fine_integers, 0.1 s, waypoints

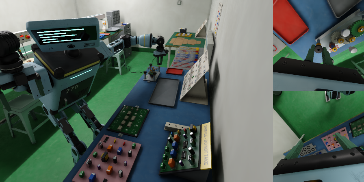R 379 -395 345, 0 0 -100, 0 100 0, 110. L 318 751 101, 0 0 -100, -54 -84 0, 25. Base. Camera 1027 -575 682, -51 69 -51, 81 59 -2
37857,-39507,34463,0,31396,-11,11000,31830,75147,10081,30149,-8765,53,2472,0,0,0

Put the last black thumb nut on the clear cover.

37839,-39494,34508,-9,31399,-10,11000,31831,75164,9376,30112,-8973,9,1,44,3,0
